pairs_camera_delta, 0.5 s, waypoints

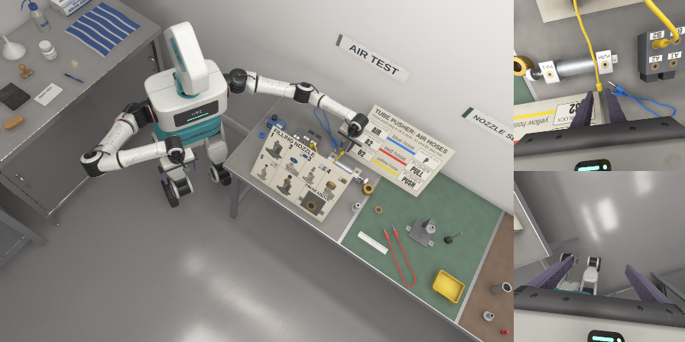R -329 17 1670, -8 44 90, -89 37 -26, 128. L 443 -119 1926, -3 37 93, -80 -57 20, 29. Base. Camera 2592, 8 -44 -90

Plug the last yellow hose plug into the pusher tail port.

R: position x=+0 y=+0 z=+0 | L: position x=-2 y=+23 z=+52 rotation rx=-0.2 ry=+0.2 rz=-0.7 grip=-4 | base forward=+0 left=+0 turn_left=+0.0
